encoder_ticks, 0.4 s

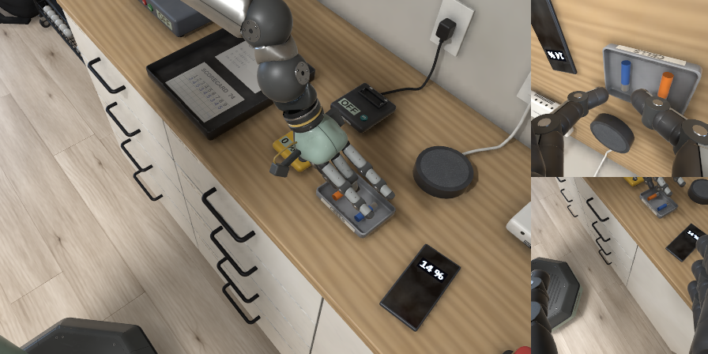R joints 80 39 -67 83 -74 32 124, 577 -60 312, -13 77 -62, 97 23 8, 126, tips 0 -75 145, 23 74 147, 0 74 147, -23 74 147. L joints 63 64 -78 97 -47 -15 66, 623 335 96, 47 -20 -86, -57 67 -47, 19, tips 0 20 145, 23 -96 135, 0 -18 147, -23 -96 135. Torso joints 780. Camera 553 -142 784, -8 57 -82, 99 11 -1
2958,2493,1282,2991,1207,2417,3464,126,0,-75,145,23,74,147,0,74,147,-23,74,147,2769,2779,1161,3149,1510,1881,2800,19,0,20,145,23,-96,135,0,-18,147,-23,-96,135,780

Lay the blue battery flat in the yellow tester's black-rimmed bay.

2957,2495,1284,2995,1208,2416,3467,126,0,-75,145,23,74,147,0,74,147,-23,74,147,2857,2539,1107,2983,1243,1671,2928,19,0,20,145,23,-100,132,0,-18,147,-23,-100,132,780
